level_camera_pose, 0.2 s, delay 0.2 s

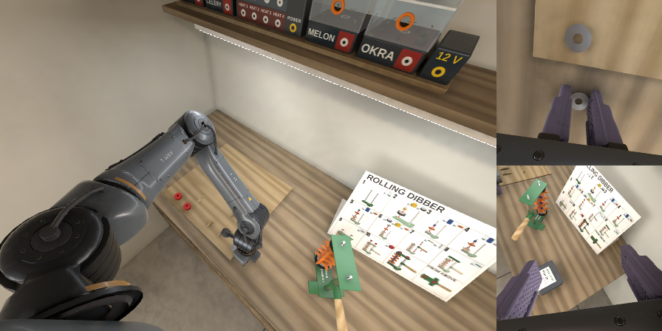R 535 287 -210, -9 69 72, 85 -32 42, 94. L -2 828 204, 0 100 0, 66 0 75, 21. Base. Camera 840, 0 79 61, 100 0 0
R634572198491569572585468542094 L499707301500600500566500575021 B500500500

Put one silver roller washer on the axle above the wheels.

L503695301500600500564500577010
